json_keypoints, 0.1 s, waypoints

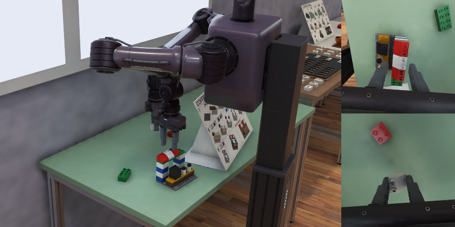R 446 -170 69, 1 1 -100, -67 74 0, 31. L 256 85 145, 0 0 -100, 97 -24 0, 41. Base. Camera -377 1435 917, 39 -83 -40, -90 -44 4
{"right": {"points": [444.9, -170.3, 189.3, 462.5, -188.6, 69.3, 428.5, -150.7, 69.3]}, "left": {"points": [256.5, 84.3, 265.1, 285.9, 77.3, 145.1, 226.8, 92.2, 145.2]}, "base": [0.0, 0.0, 0.000]}

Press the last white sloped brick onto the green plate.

{"right": {"points": [394.3, -91.3, 231.7, 402.2, -97.2, 111.7, 386.3, -85.1, 111.7]}, "left": {"points": [271.1, 184.9, 264.3, 304.7, 176.2, 144.2, 237.2, 194.4, 144.4]}, "base": [0.3, 0.1, 0.000]}
